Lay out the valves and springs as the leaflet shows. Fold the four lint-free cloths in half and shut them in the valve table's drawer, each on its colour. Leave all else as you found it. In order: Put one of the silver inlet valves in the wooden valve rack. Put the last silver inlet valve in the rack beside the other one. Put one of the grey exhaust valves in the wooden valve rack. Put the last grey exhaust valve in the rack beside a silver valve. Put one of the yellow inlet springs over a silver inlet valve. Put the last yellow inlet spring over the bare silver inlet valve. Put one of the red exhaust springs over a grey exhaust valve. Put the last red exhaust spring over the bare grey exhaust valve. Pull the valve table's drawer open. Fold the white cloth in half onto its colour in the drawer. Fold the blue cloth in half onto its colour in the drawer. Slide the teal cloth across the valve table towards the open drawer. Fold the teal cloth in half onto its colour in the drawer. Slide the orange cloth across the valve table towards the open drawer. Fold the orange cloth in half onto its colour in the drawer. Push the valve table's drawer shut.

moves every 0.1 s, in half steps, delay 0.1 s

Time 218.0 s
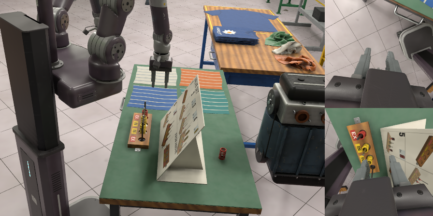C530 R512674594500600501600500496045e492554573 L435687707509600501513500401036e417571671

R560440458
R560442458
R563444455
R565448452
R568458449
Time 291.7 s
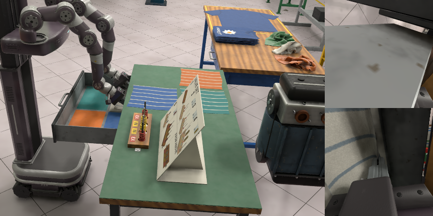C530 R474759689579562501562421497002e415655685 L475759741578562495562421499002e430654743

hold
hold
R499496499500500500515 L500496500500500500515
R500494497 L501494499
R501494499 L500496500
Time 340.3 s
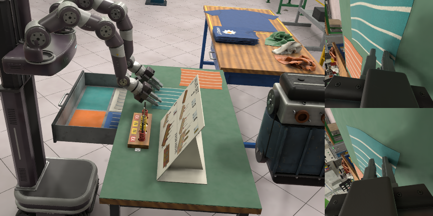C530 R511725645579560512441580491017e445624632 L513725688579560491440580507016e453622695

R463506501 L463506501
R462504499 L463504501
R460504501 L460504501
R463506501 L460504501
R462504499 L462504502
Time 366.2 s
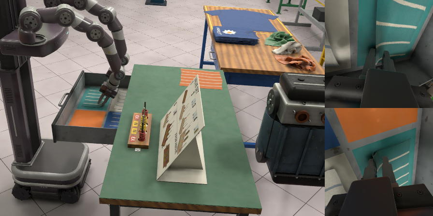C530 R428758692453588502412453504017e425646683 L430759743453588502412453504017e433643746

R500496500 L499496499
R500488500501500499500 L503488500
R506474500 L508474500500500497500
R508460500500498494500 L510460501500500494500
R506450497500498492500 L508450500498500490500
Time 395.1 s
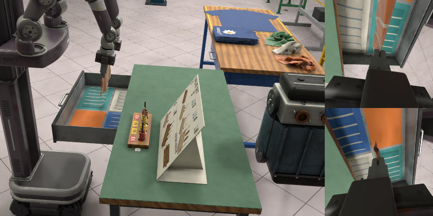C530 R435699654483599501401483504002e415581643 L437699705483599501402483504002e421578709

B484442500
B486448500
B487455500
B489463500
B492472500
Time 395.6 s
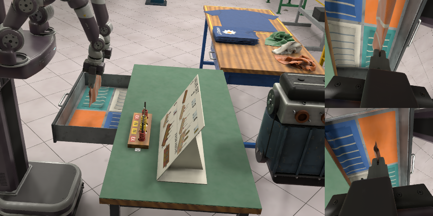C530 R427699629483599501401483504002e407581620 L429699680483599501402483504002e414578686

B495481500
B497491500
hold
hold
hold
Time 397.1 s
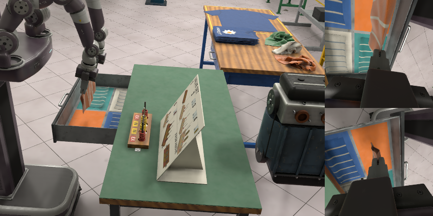C530 R418704622477597501403477504002e405583612 L420703673477597501403477504002e413581676

R446538493500500514500 L446538493500500517500
R446538493500502514500 L449538493500500514500
R448540497500500514500 L450538494500500514500
R453544500500500514500 L453542497500500514500
R462548499502500513500 L458548501499500513500
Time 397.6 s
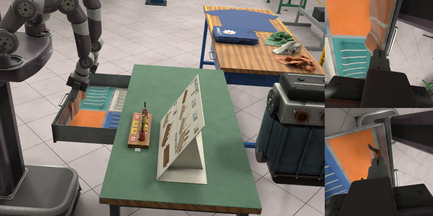C530 R404715621463593501407463504002e410593614 L406714671463593502407463504002e418591673

R470546499502500510500 L466548501499500510500
R479540499500500508500 L475544501500500508500
R484532499500500506500 L484534499
R489522500502500504500 L492524500500498503500
R492510500 L494510500
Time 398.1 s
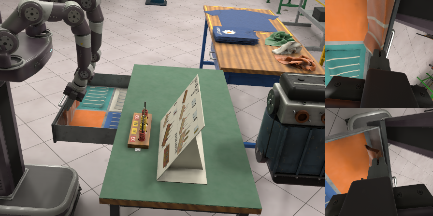C530 R398726621455589501411455503002e414606616 L400726671456590502411456504002e423605671

R497502500 L497502500
hold
hold
hold
hold
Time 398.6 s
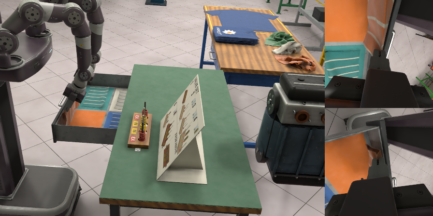C530 R397727621455589502411455503002e414607616 L399727671455589501411455503002e424606671

hold
hold
hold
hold
hold
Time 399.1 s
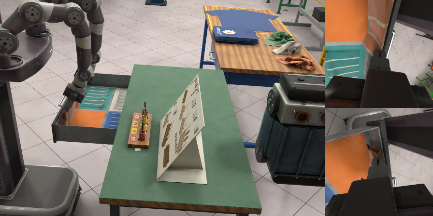C530 R397727621455589502411455503002e414607616 L399727671455589501411455503002e424606671

hold
hold
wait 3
R499500499 L499500499
R500506500 L500508500501502501500
R504514501 L500516500
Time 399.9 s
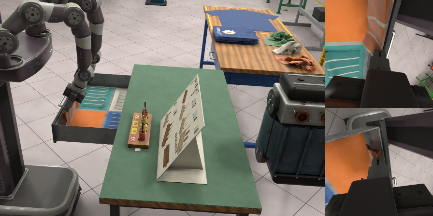C530 R398728621455589502411455503002e415607616 L399728671455589501411455503002e424607671

R507524498500502503500 L503524500500500503500
R510530496 L507528498
R514530497 L513528495
R520524497500500500500 L517528494500500500500
R521522498 L520526497
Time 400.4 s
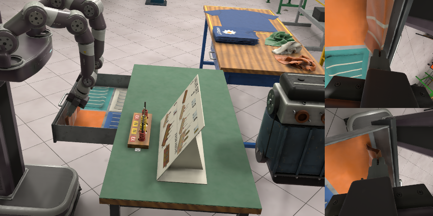C530 R401735620453588502412453504002e417615616 L402735671453588502412453504002e426614671

R521524498 L524526498
R523526500 L525526497
R524524498 L524526495
R524524498 L523524497
R527524498 L524522501
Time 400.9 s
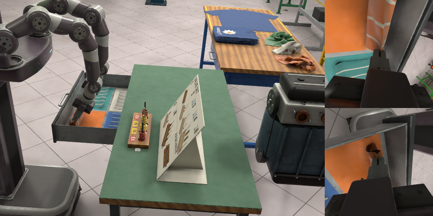C530 R408742620453588502412453504002e420623614 L409742670453588502412453504002e428622671

R525524497 L526524502
R524522498 L527524501
R524522498 L527522498
R524522498 L527522498
R524524498 L525522499
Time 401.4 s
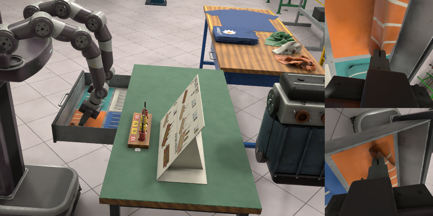C530 R415749619453588502412453504002e422631612 L416749670453588502412453504002e429630672

R527526498 L524522501
R528526499 L525522499
R528522499 L524522498
R523520500 L521522498
R518520501 L520520500
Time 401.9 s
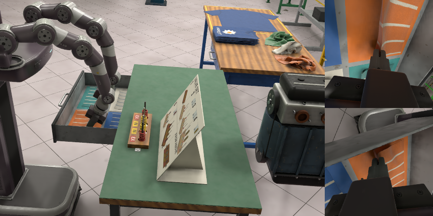C530 R423756619453588502412453504002e423640611 L424756670453588502412453504002e429638673

R514514500 L516514501
R508508497 L510510501
L504504498
hold
R500498500 L499498499
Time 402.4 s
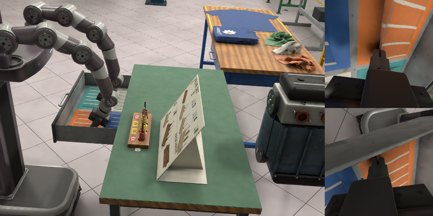C530 R426759619453588502412453504002e423646610 L427759670453588502412453504002e429644673

hold
hold
R499498499500500500515 L499496501500500500515
hold
R497496500 L499496499
hold
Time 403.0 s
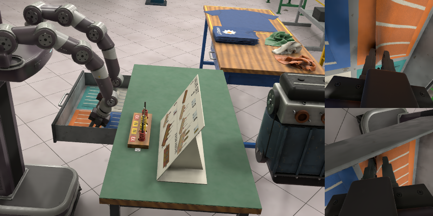C530 R426759619453588502412453504017e423646610 L427759670453588502412453504017e429643673

hold
R500498500 L500498500
hold
R500496500 L500496500
R503486500500500497500 L504484498
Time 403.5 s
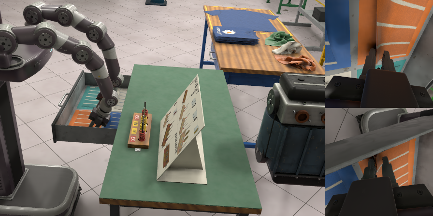C530 R426758619453588502412453504017e423646610 L427759670453588502412453504017e429643673

R507472501 L508470500500500497500
R509458503500498494500 L508456500501500493500
R509446503500498489500 L507446498500500489500
R504442501500500486500 L506440497500500486500
R501442501498500484500 L504438498500500486500
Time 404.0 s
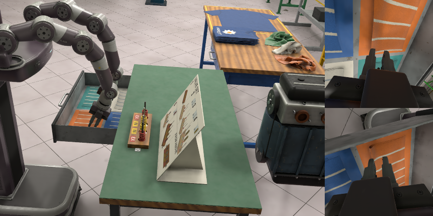C530 R429748620460591502409460503017e423635611 L430748670459591502409459504017e430633673

R501440501498500484500 L504438498500500486500
R501438501500500483500 L504438501500500483500
R501438499500500483500 L503440500500500483500
R501440499500500483500 L503442500500500483500
R503444500498500484500 L503446500500500483500
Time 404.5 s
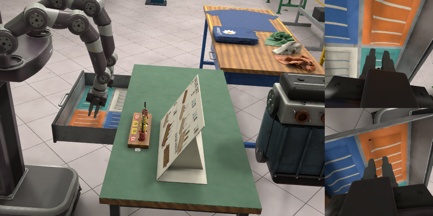C530 R429732620475597501403475504017e420613612 L431732669475597501403475504017e427611673

R504452501498500484500 L503450500500502486500
R501462501500500489500 L503460500500502489500
R499470501498500493500 L500470500500500492500
R497484500 L497484500
R497494500500500500500
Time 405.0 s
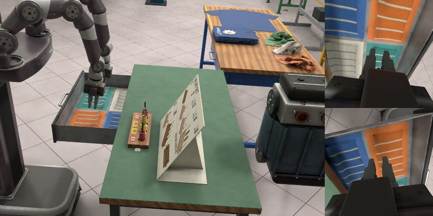C530 R430721620487599500401487504017e415600612 L432721670486599501401486504017e421598673

hold
hold
B499500500
B491500500
B477500500
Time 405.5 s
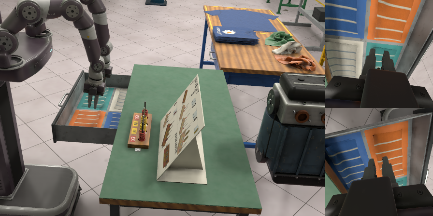C530 R430721620486599501401486504017e414599612 L432721670486599501401486504017e421597673

B463500501
B452500501
B446500501
B446500501
B453500500
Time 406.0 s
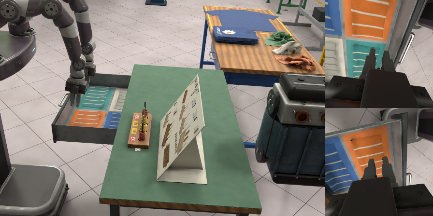C530 R405721621487599501401487504017e393599613 L407721671486599501401486504017e400597674

B464500500
B479500500
hold
hold
R504502498
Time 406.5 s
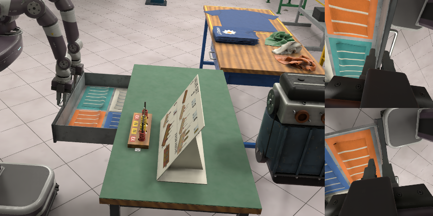C530 R393721622487599501401487504017e377599614 L394721671486599501401486504017e384597675

hold
hold
hold
hold
hold
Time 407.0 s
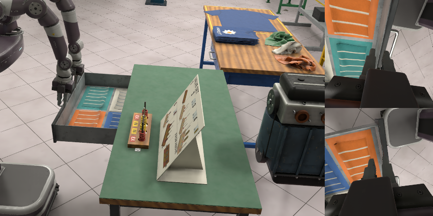C530 R393721622486599501401486504017e377599614 L395721671486599501401486504017e384597675

L492500503500500497519
L479502508500500492500
L469502512500500486500
L465504513500498483500
L465506513500498483500
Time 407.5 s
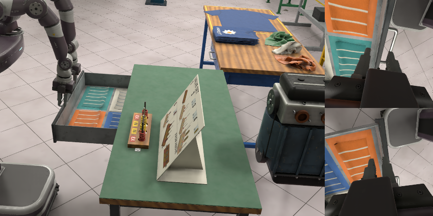C530 R393721622486599501401486504017e378599614 L391722673493600500400493504036e383596675

L466508515500500483500
L465508513500500483500
L463508512500500483500
L465510511500500483500
L466514512501498484500
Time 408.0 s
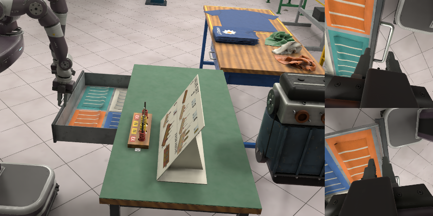C530 R393721622486599501401486504017e378599614 L381725677510600500401510503036e381597676

L471518511501498484500
L478524509500500483500
L480528509500500483500
L479528510501500482500
L480528512501500482500
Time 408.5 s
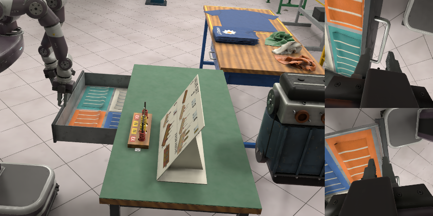C530 R393721622486599501401486504017e378599614 L375731680525597500403525502036e381608677

L483528512501500482500
L489530509498502479500
L493532504498502476500
L499532501498502476500
L503528500498502476500
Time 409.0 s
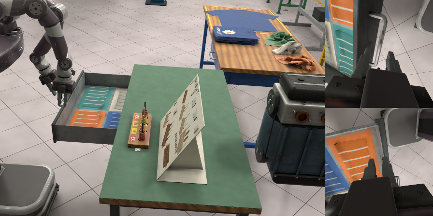C530 R393721622486599501401486504017e378599614 L372740682543590499410543503036e380625679

L504520498500500480500
L504514498500500486500
L507516498
L508518500
L510520498
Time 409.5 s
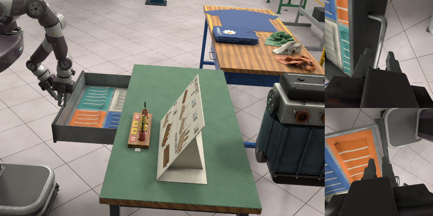C530 R393721622486599501401486504017e378599614 L375747682554584498416554503036e378638679

L510518498
L507514498
L507510498
L507510498
L504508498
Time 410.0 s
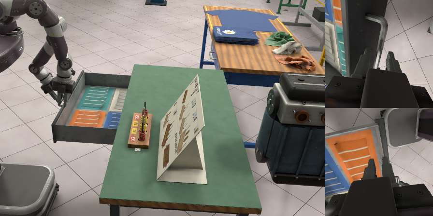C530 R393721622486599501401486504017e378599614 L377751682554584498416554503036e378641679

L501504499
hold
hold
L497498500500500500492
hold
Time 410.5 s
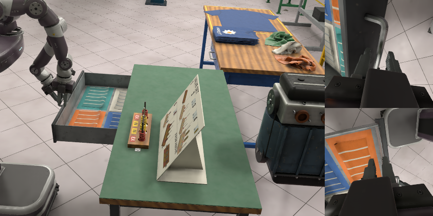C530 R393721622486599501401486504017e378599614 L378752682554584498416554503028e378642679

L499498499500500500492
hold
L500498500499500499492
hold
L497498500500500500495
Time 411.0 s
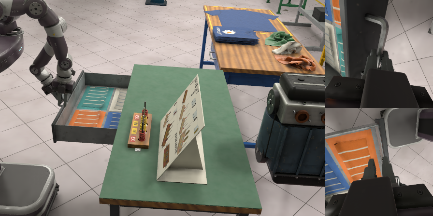C530 R393721622486599501401486504017e378599614 L378751682555584497416555503012e378642680

hold
L497498500500500500495
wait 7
L500498500
L503498500
L508498500
L517498500
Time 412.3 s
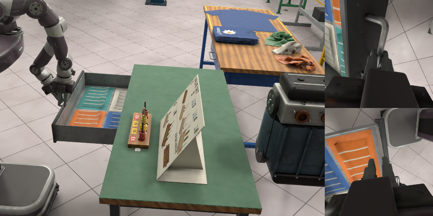C530 R393721622486599501401486504017e378599614 L378751682554584497416554503012e378642680

L525498499
L531498499
L535498498
L541498498
L544498498
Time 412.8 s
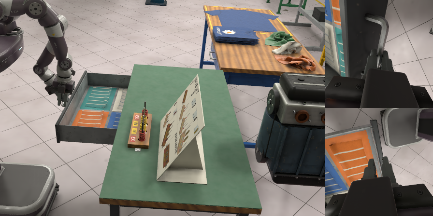C530 R393721622486599501401486504017e378599614 L383751682554584497416554503012e380639681

L547498498500502497500
L548498496499502499500
L549498498
L549498498
L549498498
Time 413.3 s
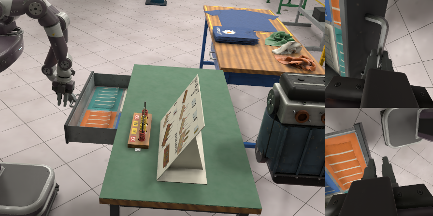C530 R393721622486599501401486504017e378599614 L394751681553585497415553503012e382636682

L548498496
L548498496
L548498496
L547498498
L545498496
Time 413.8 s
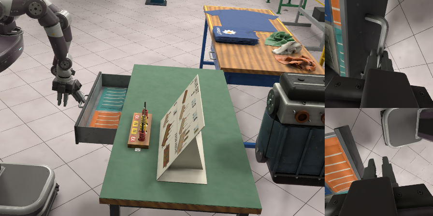C530 R393721622486599501401486504017e378599614 L407751681553585497415553503012e385634682

L545498496499500499500
L545498496
L545498496
L545498496
L545498496499502499500
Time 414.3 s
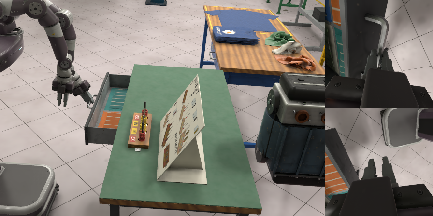C530 R393721622486599501401486504017e378599614 L420751680553585496415553503012e387633683

L542498496
L542498496
L542498496
L544498495
L542498496
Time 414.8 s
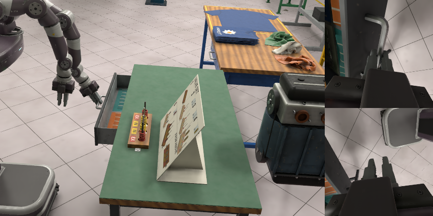C530 R393721622486599501401486504017e378599614 L431752680553585496415553503012e389634683

L542498496499500499500
L542498496
L542498496
L541498495499500499500
L538498495
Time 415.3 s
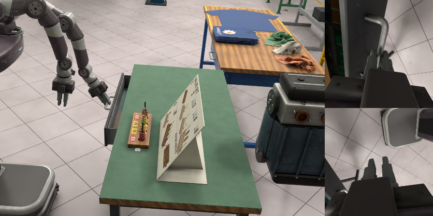C530 R393721622486599501401486504017e378599614 L443752679552585496415552503012e390637683

L534498496
L531498497500502500500
L528498497
L524498495
L521498495499500499500
